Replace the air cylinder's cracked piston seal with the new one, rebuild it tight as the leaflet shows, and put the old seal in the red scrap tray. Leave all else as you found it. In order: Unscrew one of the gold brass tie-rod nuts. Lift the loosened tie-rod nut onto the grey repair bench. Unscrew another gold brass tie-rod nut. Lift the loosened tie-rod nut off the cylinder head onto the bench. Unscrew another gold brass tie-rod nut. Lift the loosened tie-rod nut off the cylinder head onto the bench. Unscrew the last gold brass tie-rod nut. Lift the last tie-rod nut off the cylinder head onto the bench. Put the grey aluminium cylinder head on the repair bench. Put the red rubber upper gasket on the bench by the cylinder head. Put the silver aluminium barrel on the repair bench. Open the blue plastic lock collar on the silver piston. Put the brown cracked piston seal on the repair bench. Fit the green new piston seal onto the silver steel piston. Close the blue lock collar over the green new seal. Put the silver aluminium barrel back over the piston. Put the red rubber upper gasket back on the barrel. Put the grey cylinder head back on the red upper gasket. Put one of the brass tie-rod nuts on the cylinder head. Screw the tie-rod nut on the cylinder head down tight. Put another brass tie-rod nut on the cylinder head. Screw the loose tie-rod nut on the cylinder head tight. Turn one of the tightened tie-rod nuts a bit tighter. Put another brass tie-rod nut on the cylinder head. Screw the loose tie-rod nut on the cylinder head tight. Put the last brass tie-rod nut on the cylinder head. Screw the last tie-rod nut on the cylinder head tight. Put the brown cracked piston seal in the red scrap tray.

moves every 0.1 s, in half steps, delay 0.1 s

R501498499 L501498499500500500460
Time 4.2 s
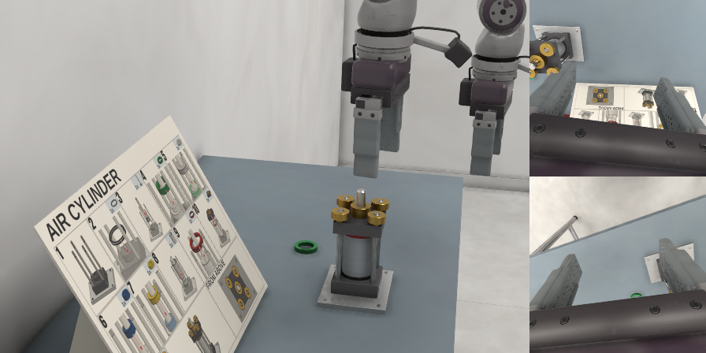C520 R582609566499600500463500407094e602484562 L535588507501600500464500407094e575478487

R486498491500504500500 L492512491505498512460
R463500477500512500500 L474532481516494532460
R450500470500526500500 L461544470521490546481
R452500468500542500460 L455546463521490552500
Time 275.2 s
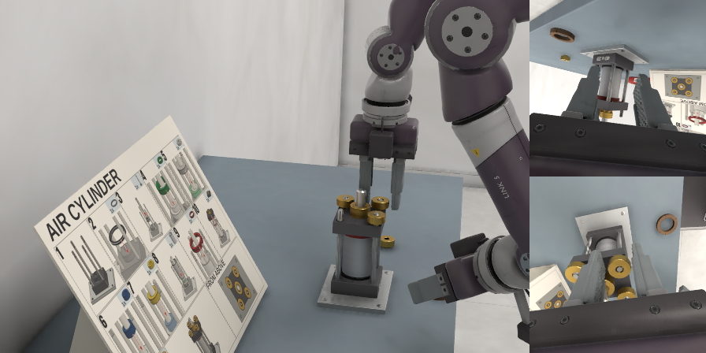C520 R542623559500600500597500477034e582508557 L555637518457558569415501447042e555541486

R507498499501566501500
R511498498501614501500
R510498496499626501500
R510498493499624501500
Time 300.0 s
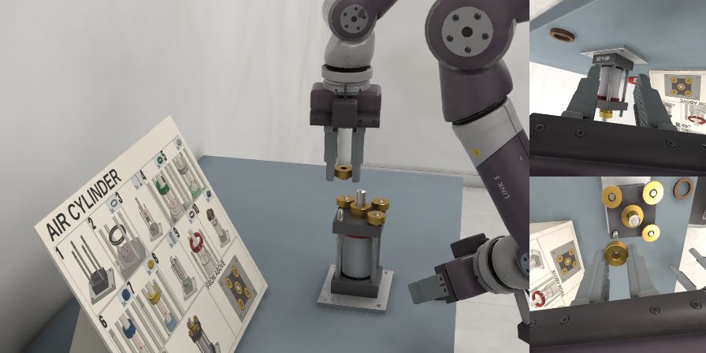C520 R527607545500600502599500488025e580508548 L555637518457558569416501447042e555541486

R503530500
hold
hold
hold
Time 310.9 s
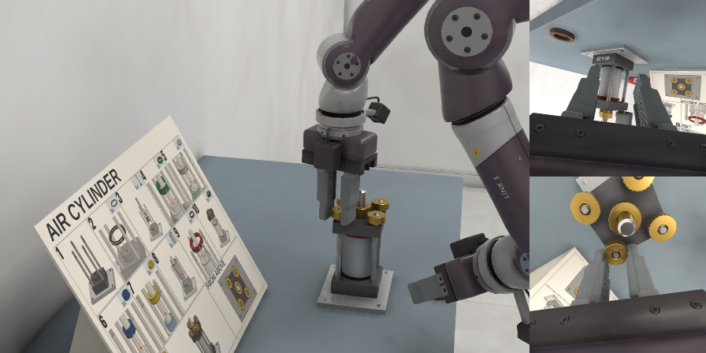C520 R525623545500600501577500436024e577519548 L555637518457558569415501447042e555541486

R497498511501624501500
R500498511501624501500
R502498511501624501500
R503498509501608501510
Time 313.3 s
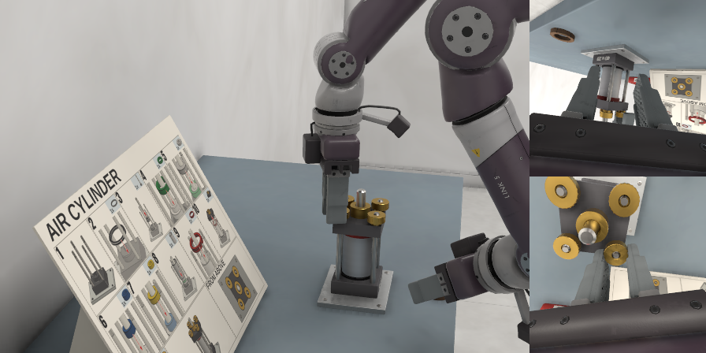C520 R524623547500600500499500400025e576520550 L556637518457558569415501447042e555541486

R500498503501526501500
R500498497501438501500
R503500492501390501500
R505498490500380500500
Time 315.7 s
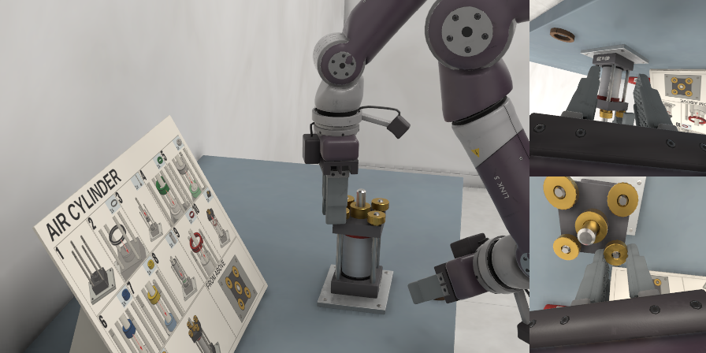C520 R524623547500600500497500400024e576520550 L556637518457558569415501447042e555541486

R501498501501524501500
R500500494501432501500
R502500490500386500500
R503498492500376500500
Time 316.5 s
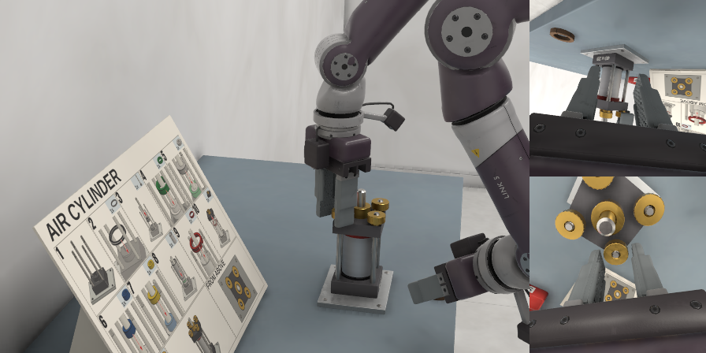C520 R524623545499600501563501422034e576519549 L555637518457558569415501447042e555541486

R511498498500378500500
R510498499500394500466
R504498499500476500500
R496498501500566500500
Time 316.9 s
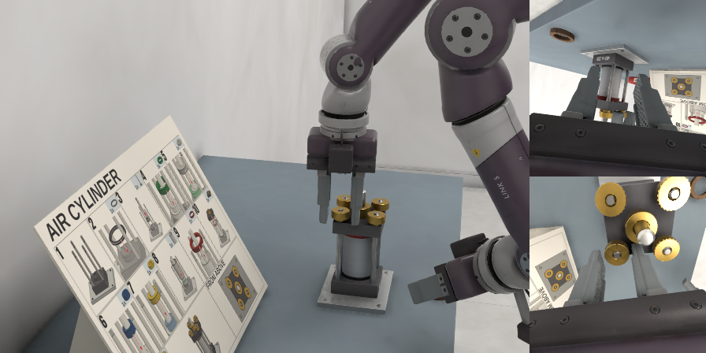C520 R526623544499600501600501495026e577518548 L555637518457558569415501447042e555541486

R491498503501614501500
R491498505501624501500
R493498507501626501500
R494498508501624501500
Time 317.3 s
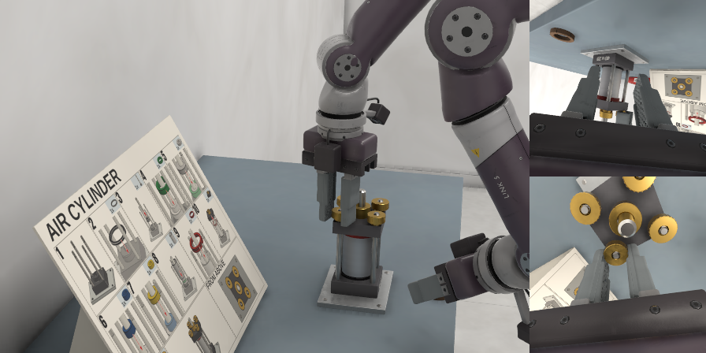C520 R525623545500600501584501446025e577519548 L555637518457558569415501447042e555541486

R497498511501624501500
R498498510501624501500
R501498510501624501500
R503498509501606501510
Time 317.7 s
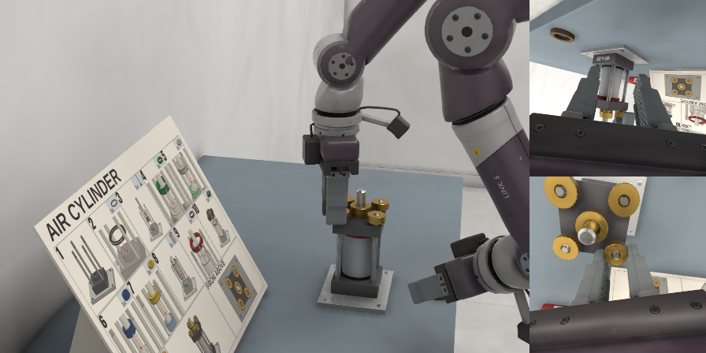C520 R524624547500600500499500400025e576520550 L556637518457558569415501447042e555541486

R501498501501524501500
R500498494501434501500
R502498490501386501500
R503498492500378500500
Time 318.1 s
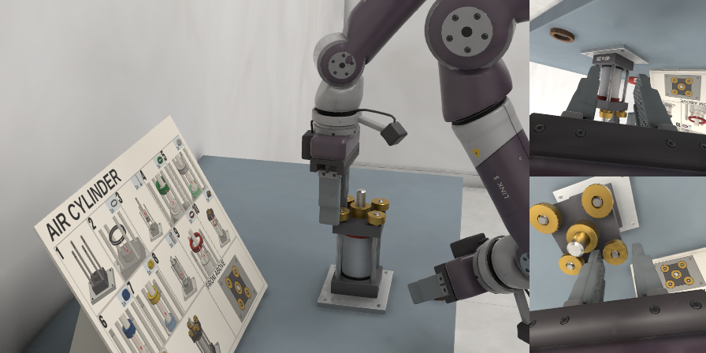C520 R524623547500600500468500405035e576520550 L555637518457558569415501447042e555541486

R506498492501376499500
R509500492501376499500
R510500493500376500500
R512498495499378499500
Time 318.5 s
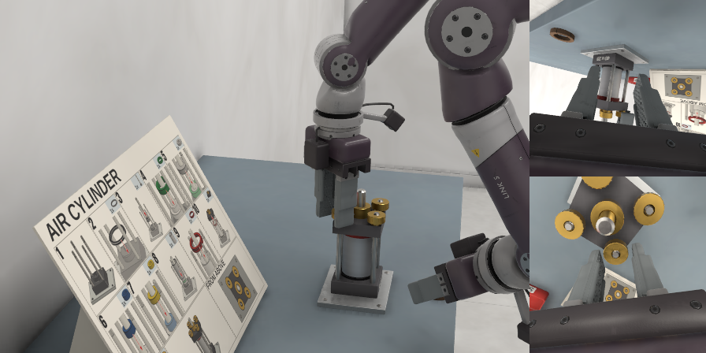C520 R524624545499600501562501422035e576520548 L555637518457558569415501447042e555541486

R511496498499376499500
R510498499500390500465
R506498500500476500500
R496500501501566501500
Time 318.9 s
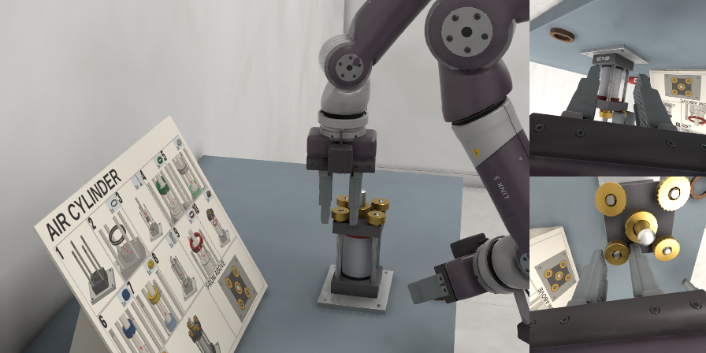C520 R526623544500600501600500495025e577518548 L555637518457558569415501447042e555541486

R491500503501614501500
R491498505501624501500
R493498507500626503500
R494498508500626503500
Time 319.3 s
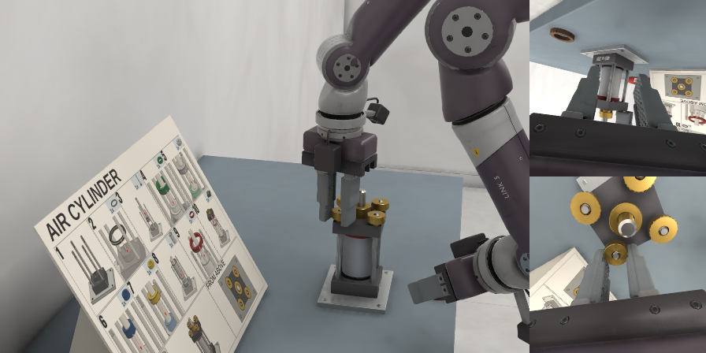C520 R525624545500600501578501437024e576519548 L555637518457558569415501447042e555541486

R497498508500622503500
R498498510501622501500
R501498510501624501500
R503498509501608501510
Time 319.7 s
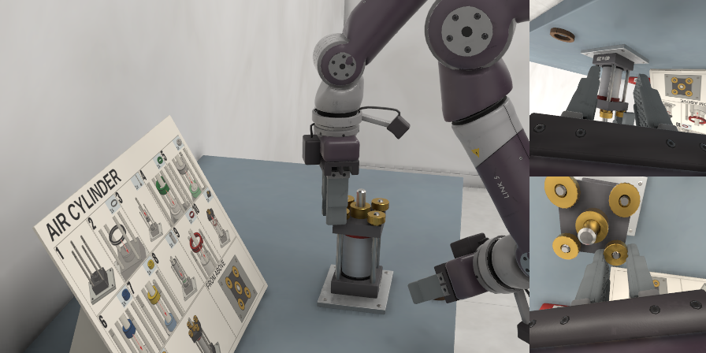C520 R524624547500600500499500400024e576520550 L556637518457558569415501447042e555541486

R501498501501526501500
R502500496501438501500
R502500493500388500500
R503498492500378500500
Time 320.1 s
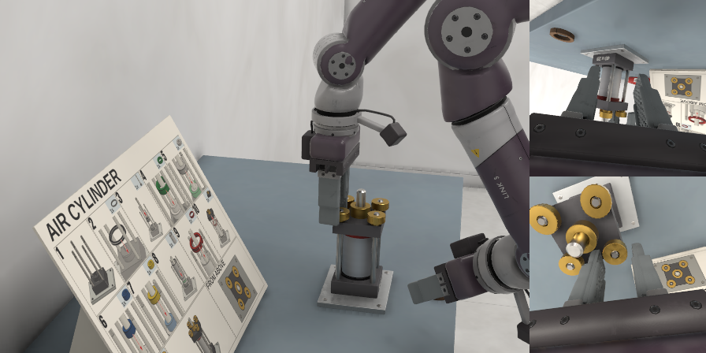C520 R524624547500600501476501403034e576520550 L555637518457558569415501447042e555541486

R505498490500378500500
R507498490500380500500
R510498493500380500500
R512498495500380500500
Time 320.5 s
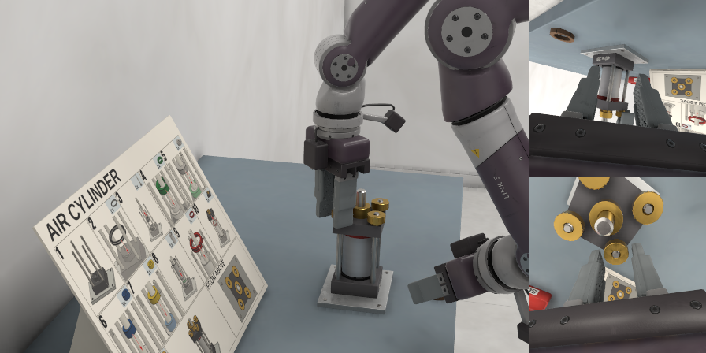C520 R524624545499600501550501413034e576520549 L555637518457558569415501447042e555541486

R513498496501382499500
R511498498501388499500
R508498500499428499500
R506498500499472499500
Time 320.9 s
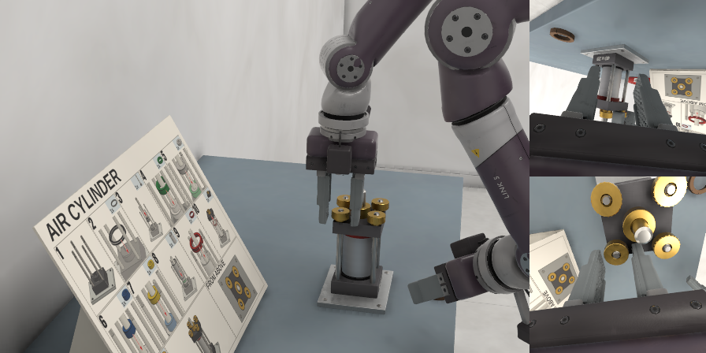C520 R526624544499600501600501491034e577518548 L555637518457558569415501447042e555541486

R503498500500496500500
hold
R501498501500508500466
R499498501500548500500
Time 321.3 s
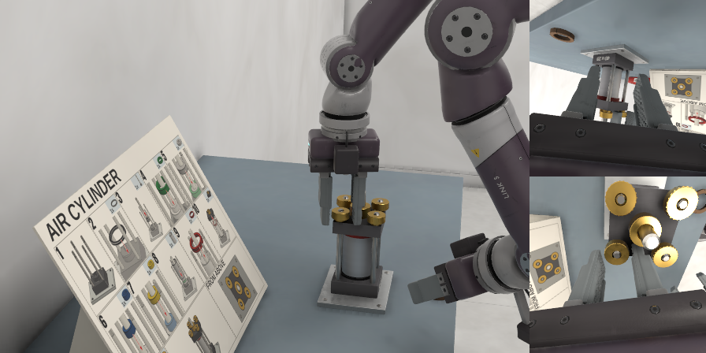C520 R526624544500600501600500503034e577518548 L555637518457558569415501447042e555541486

R494500503500592503500
R491500503500616503500
R491500505500622503500
R493500507500620503500
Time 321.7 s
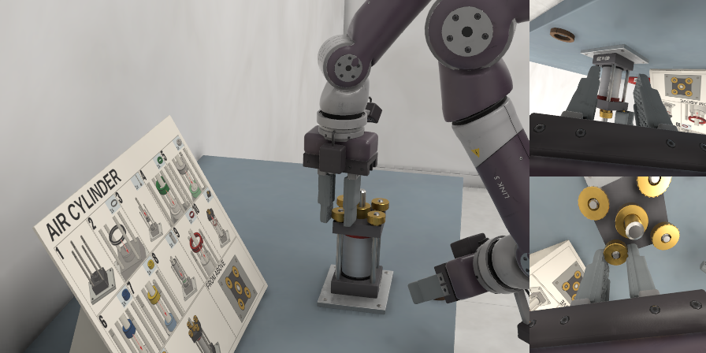C520 R525624544500600501587501451025e577519548 L556637518457558569415501447042e555541486

R495500507501620501500
R498500510501620501500
R500500508501622501500
R501500510501620501500
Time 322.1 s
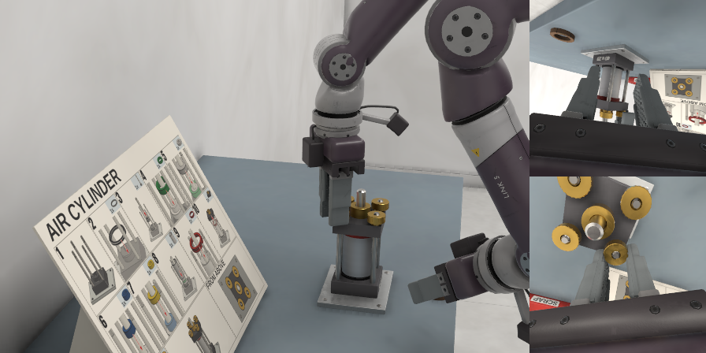C520 R524624546500600500519500402025e576520549 L555637518457558569415501447042e555541486

R504500507501602501510
R504498502501522501500
R503498494501434501500
R506498492500386500500
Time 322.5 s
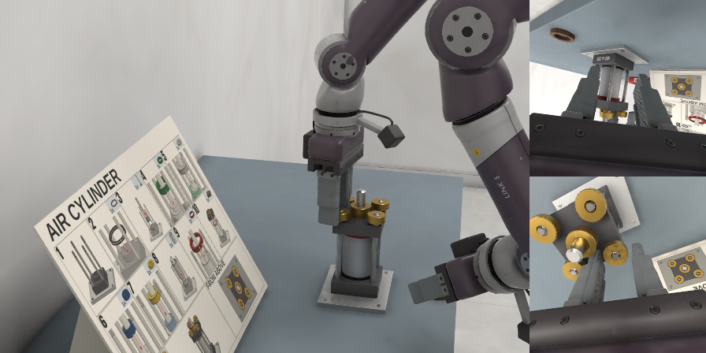C520 R524624548500600500456500410035e576520550 L556637518457558569415501447042e555541486

R507498493500376500500
R509498495500376500500
R509498497500376500500
R508498500500374500500
